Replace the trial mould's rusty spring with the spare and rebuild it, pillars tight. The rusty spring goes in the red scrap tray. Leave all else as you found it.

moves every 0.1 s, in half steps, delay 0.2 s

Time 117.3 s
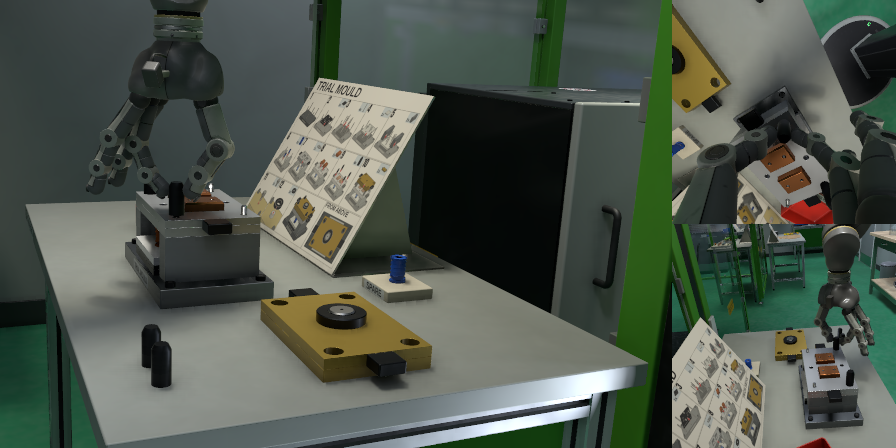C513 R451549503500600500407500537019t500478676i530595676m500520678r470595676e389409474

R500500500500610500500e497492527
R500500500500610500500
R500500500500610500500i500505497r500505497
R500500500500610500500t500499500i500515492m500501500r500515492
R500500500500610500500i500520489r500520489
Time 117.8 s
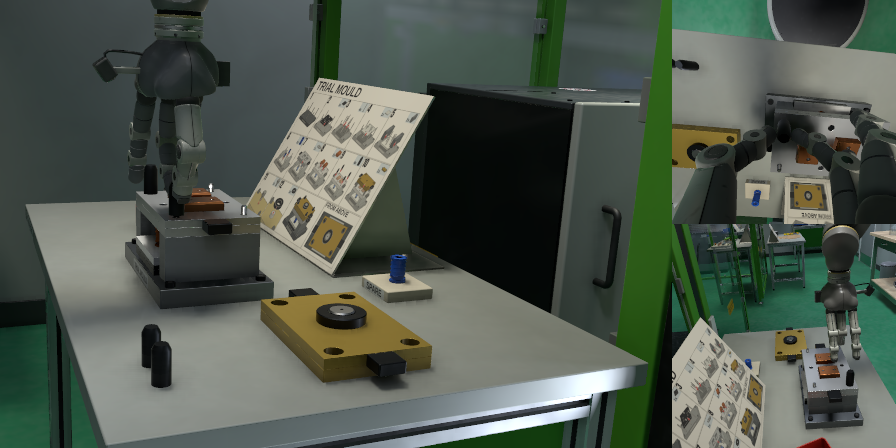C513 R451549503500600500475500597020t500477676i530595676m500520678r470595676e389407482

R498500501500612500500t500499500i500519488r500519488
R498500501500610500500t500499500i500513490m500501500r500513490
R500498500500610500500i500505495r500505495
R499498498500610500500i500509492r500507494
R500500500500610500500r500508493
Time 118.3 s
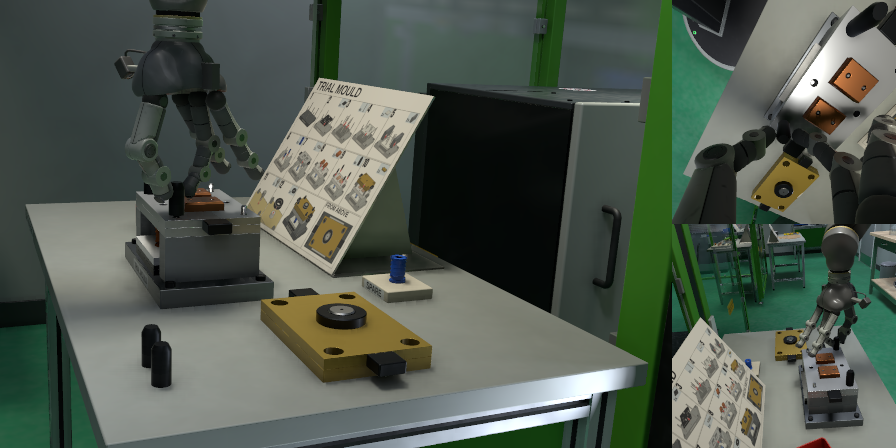C513 R451549503500600500580500560022t500476676i530616664m500522678r470616664e388405491

R500500500500610500500i500509492
R500500500500610500500i500505496e499498523
R498500501500610500500i500505496r500505496
R500500500500610500500i500503497
R500500500500610500500i500501499
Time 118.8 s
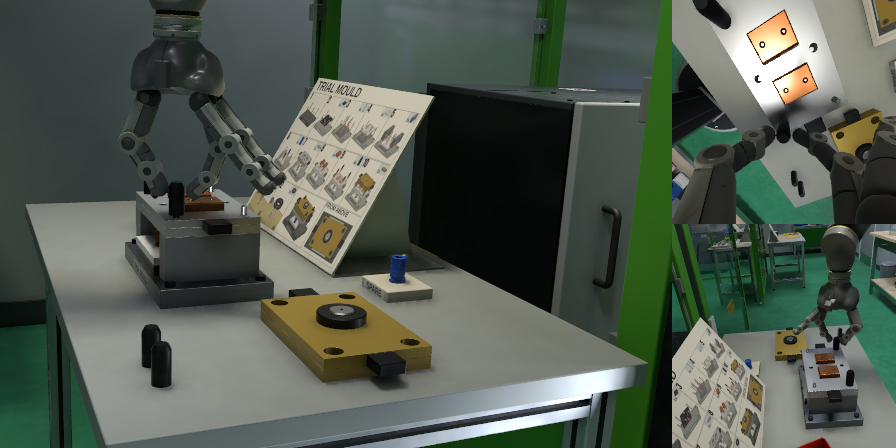C513 R451549503500600500595500468023t500476676i530623658m500522678r470621661e388404499

R500500500500610500500
R500500500500610500500i500502498
R500500500500610500500
R500500500500610500500
R500500500500610500500e499504528
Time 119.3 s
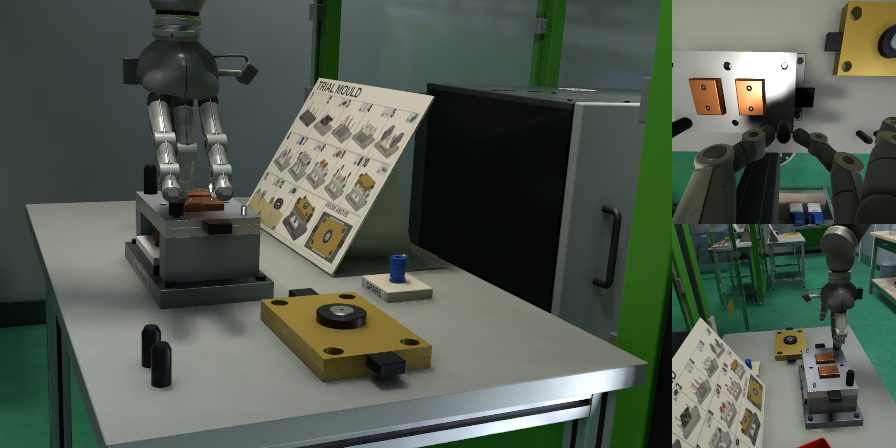C513 R451549503500600500517500401023t500476676i530623658m500522678r470625657e387405508

R500500500498610501500
R500500500498610501500
R499500503500608500500
R500500500500608500500
R500500500500610500500e499508535
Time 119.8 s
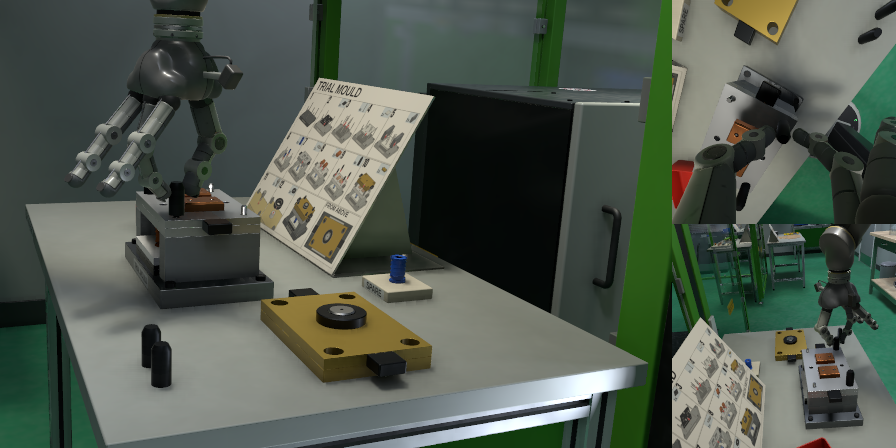C513 R451549503500600500421500438023t500476676i530623659m500522678r470625657e387406517

R500500500500610500500
R500500500498604501500
R500500500498566501500
R500500500500522500500
R499500498500504500500
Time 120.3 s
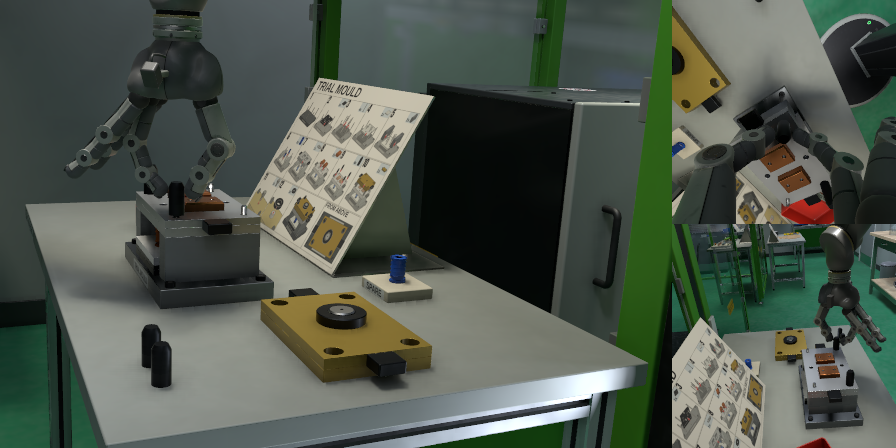C513 R451549503500600500406500533023t500476676i530623659m500522678r470625657e387409527

hold
hold
hold
hold
hold
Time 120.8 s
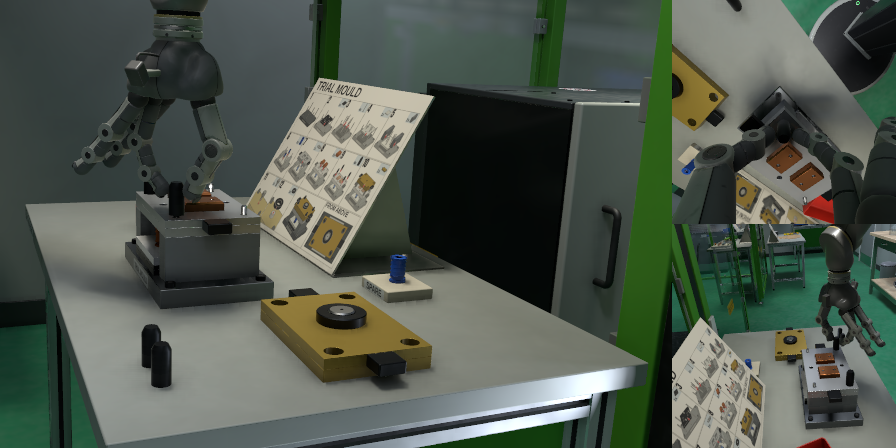C513 R451549503500600500407500538023t500476676i530623659m500522678r470625657e387409528

R500502500
hold
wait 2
Rt500505500i500502498m500495500
R500500500500498500500
Rt500505500m500495500e499504510
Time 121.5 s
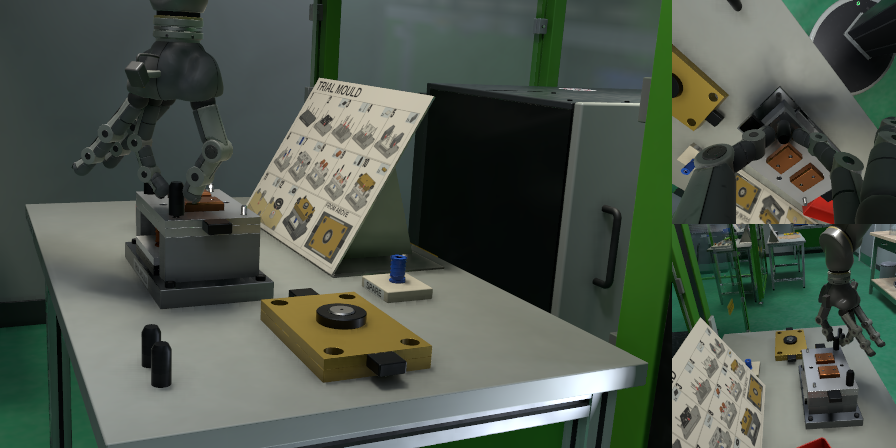C513 R451550503500600500407500537021t500477676i530623659m500521678r470625657e387409528

R500500500500496500500t500501500m500499500
R500500500500484500500t500507497i500501499m500488495r500497502
R500500500500466500500t500514494i500497502m500478490r500494505
R500500500500432500500t500519492i500493505m500471486r500493506
R500498500500402500500i500492506r500492506
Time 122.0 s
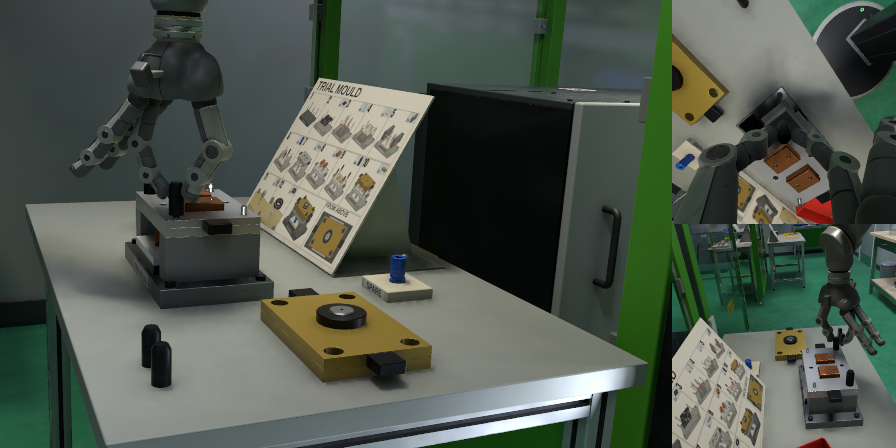C513 R451550503499600500403500524015t500480676i530620661m500518678r470622659e387410527

R500498500500392500500i500495504r500492506
R500498500502390499500i500498501r500492506
R500498500502390499500r500492505
R500498500500390500500i500500499r500492505
R500498500500390500500i500502498r500492505
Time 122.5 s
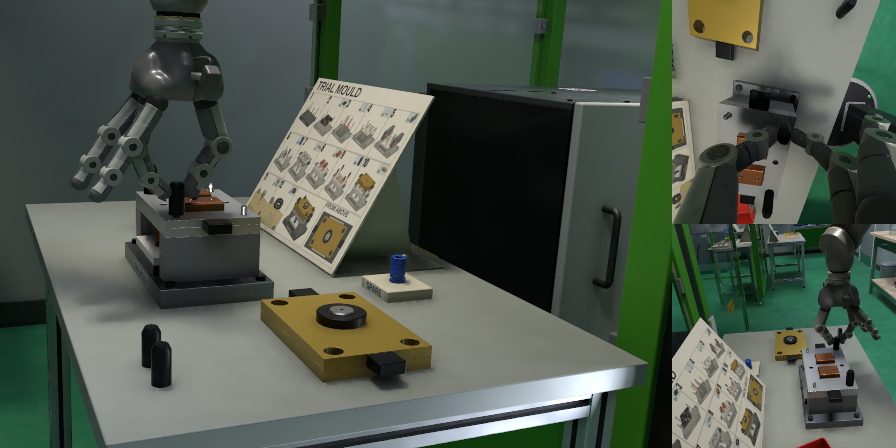C513 R451550503500600500436500423014t500480675i530605672m500517677r470608669e387406517

R500498500500390500500r500492505
R500498500500390500500i500505497r500492504
R500498500502390499500
R499498498503390501500
R499498498501390502500r500497501
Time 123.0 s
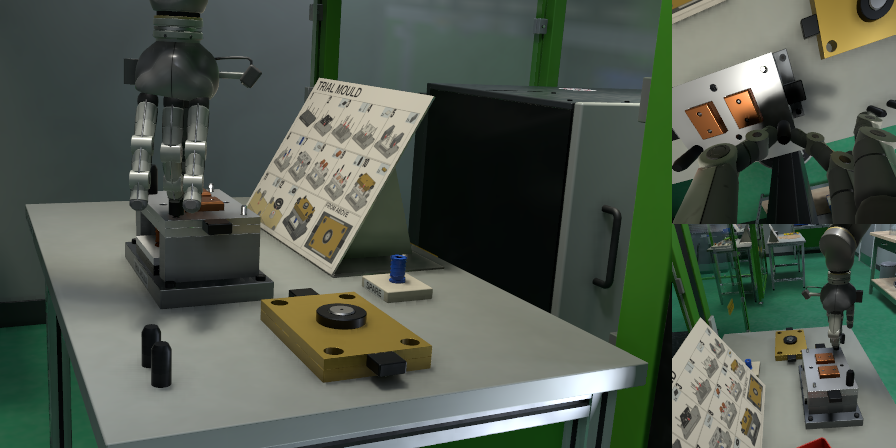C513 R451550503500600500527500404014t500480675i530605672m500517677r470598675e387405508

R500498500500390500500
R500498500500390500500
R499498498500390500500e500498463
R499498498500390500500
R499498498501390502500
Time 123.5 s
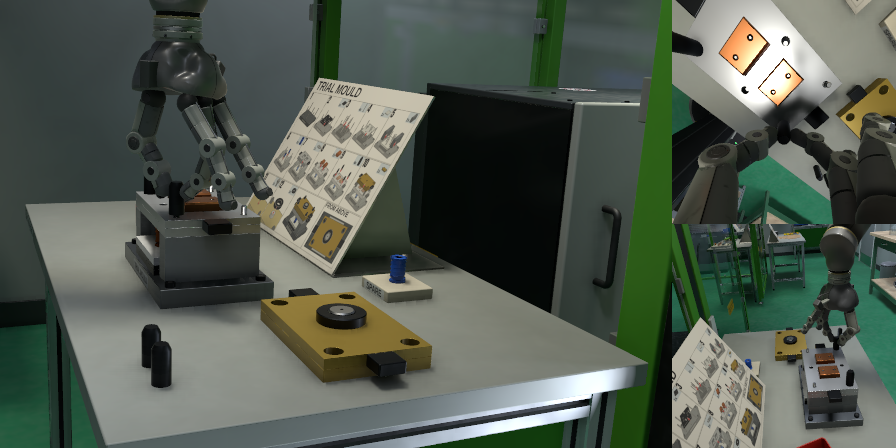C513 R451550503500600500597500478014t500480675i530608670m500517677r470595676e388405499

R500498500501390502500
R500498500500390500500
R499498498500390500500
R499498498500390500500
R500498500500390500500
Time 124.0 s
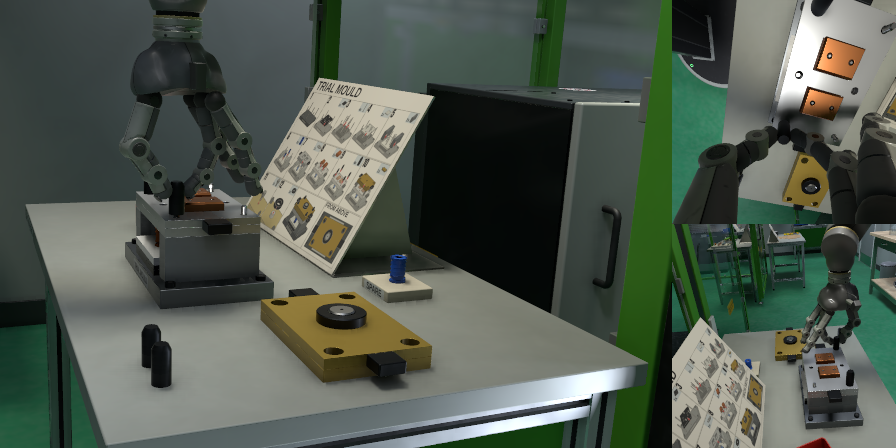C513 R451550503500600500566500575014t500480675i530608670m500517677r470595676e388405491

R500498500500390500500
R500498500500390500500
R500498500500390500500
R500498500500390500500
R500498500498390501500
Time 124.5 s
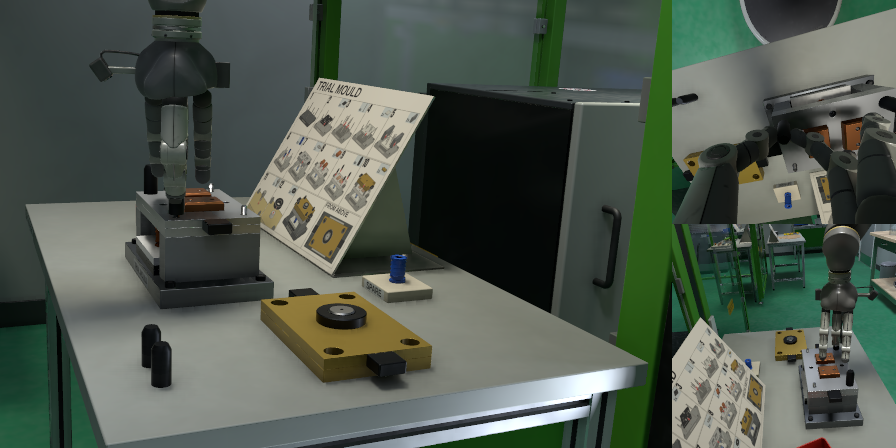C513 R451549503500600500456500590014t500480675i530608670m500517677r470595676e388406483

R500498500500392500500e502510462
R500498500500398500500e502514453
R499498498500404500500
R500500500500432500500
R501500502500472500500
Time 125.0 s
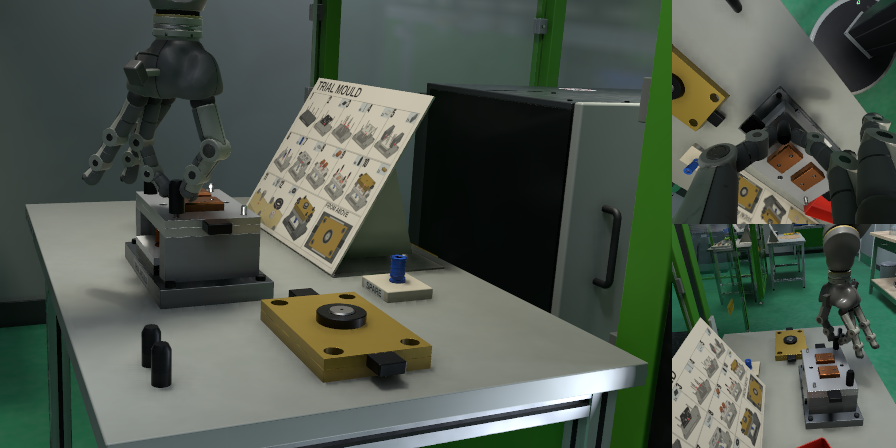C513 R451549503500600500402500521014t500480675i530608670m500517677r470595676e389409472

hold
hold
R500484500
R501470497500502500500
R498466480500512500500
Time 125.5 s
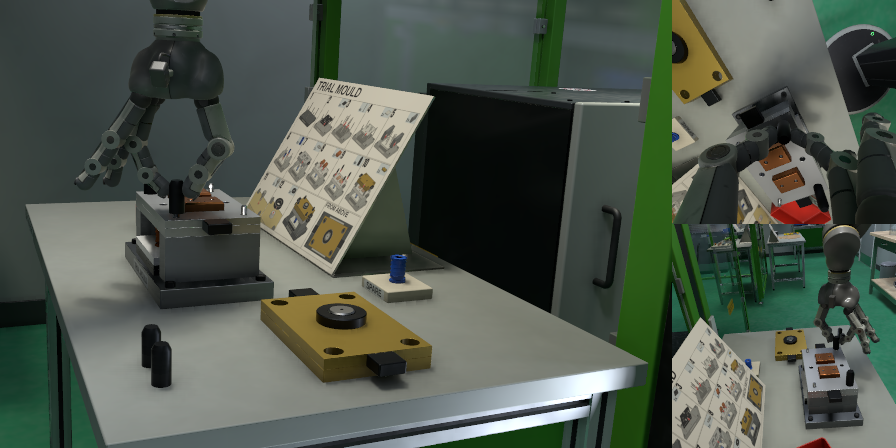C513 R451547503500600500400500509014t500480675i530608670m500517677r470595676e388409471

R497474463500526500500
R500488447500554500500
R500502438500582500500
R500510434500598500500
R498512435500602500500
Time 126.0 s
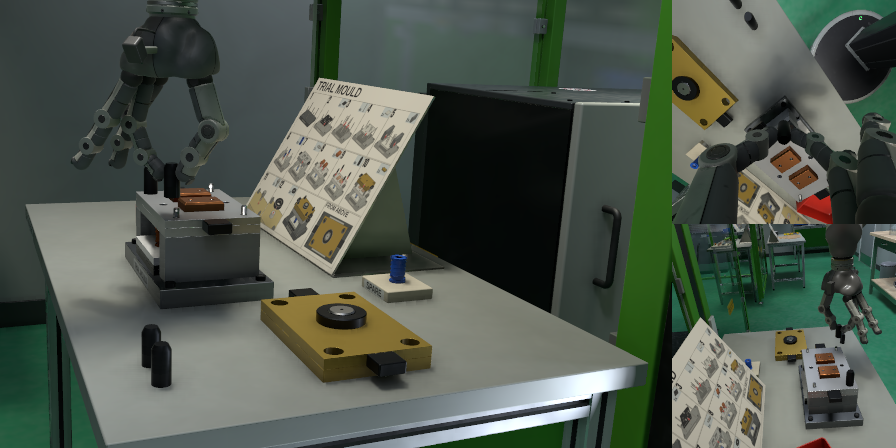C513 R451543490500600500417500556014t500480675i530608670m500517677r470595676e382406472

R499512436500602500500
R499514436500602500500
R498520439500602500500
R497526442498602501500e515510494
R498532444498602501500
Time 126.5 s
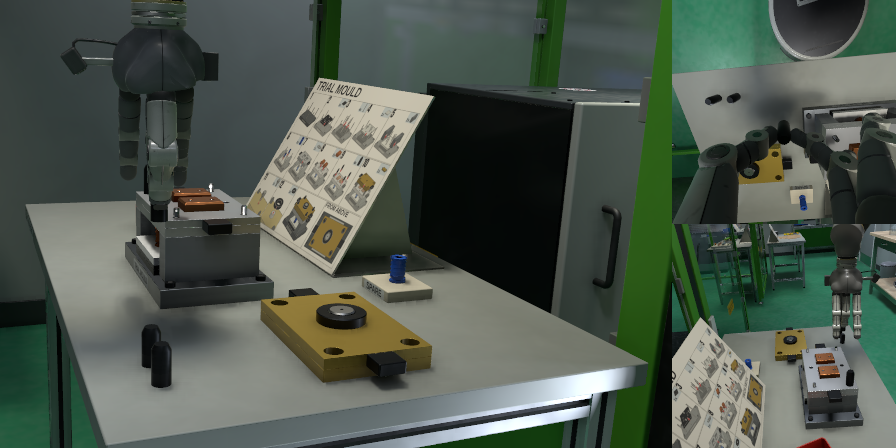C513 R451547474500600501492499600014t500480675i530608670m500517677r470595676e383406472

R499538448500604500500
R499546457500602500500
R499552466497596499500
R500558475497576499500
R499562482499552498500
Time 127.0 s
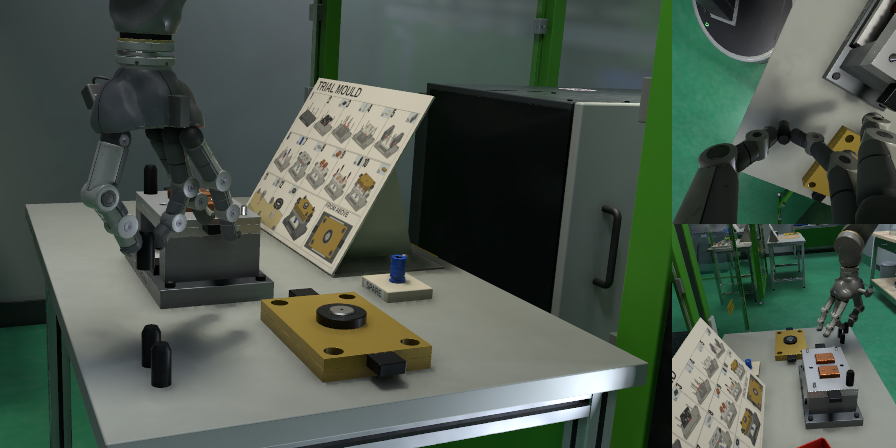C513 R451561460500600500583500556014t500480675i530608670m500517677r470595676e392412471

R499564489500526500500
R500562496
R500546500
R500528500
R500512500
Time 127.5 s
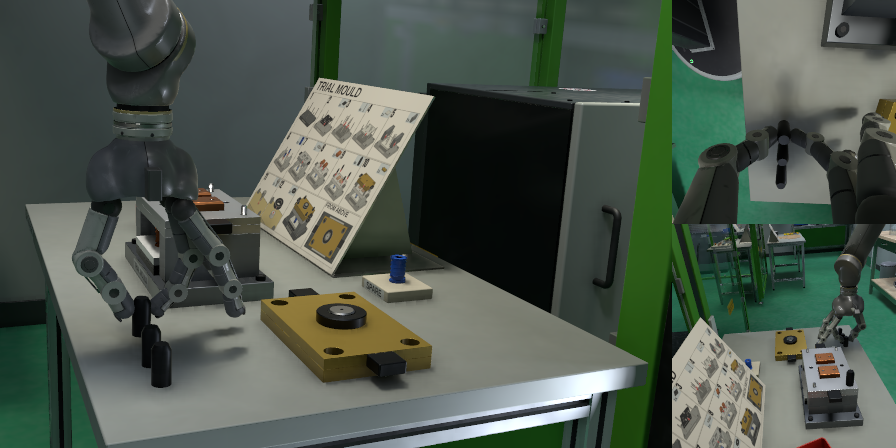C513 R451576458499600500591501541014t500480675i530608670m500517677r470595676e403421469

hold
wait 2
Rt500509497m500486495
Rt500500501m500499500
Rt500498500m500501500
R500498500t500497500m500502500
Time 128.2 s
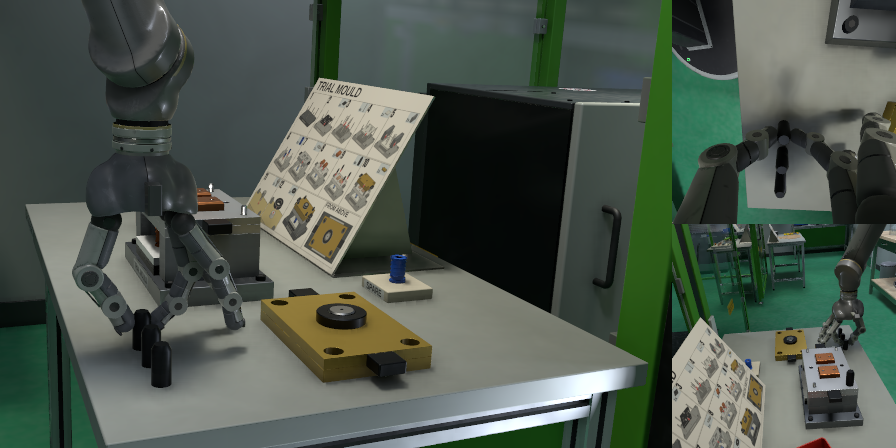C513 R451577458500600500591500541016t500479676i530608670m500518678r470595676e404422469

R501484502t500497499m500503499
R498466505500502500500
R494452522500514500500
R491448542500532500500i500507495m500501501r500512494
R489454559500560500500t500499500m500501501r500520489
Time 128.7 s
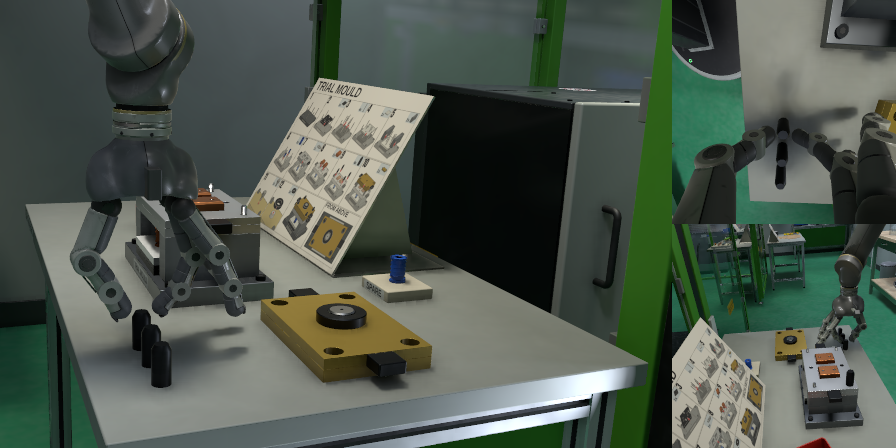C513 R450569461500600500594500534022t500476675i530608670m500521677r470595676e400417472

R487464571500586500500i500506495r500520488
R486470574500596500500i500506495m500501500r500516489
R485472572501598502500r500511491
R484472571501600502500i500508494r500507494
R486474570500598500500i500506495r500503497
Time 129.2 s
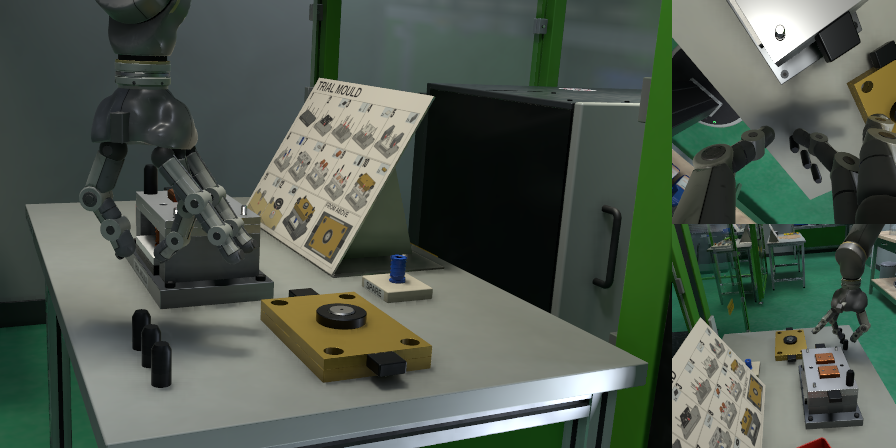C513 R447560479500600500592500461024t500475675i530613667m500523678r470621660e394409491

R486474570500594500500i500505496
R487474567501592502500i500505496r500505496
R489474566501590502500
R488476564500588500500i500505496
R488478564500588500500i500505495r500501499e468490541
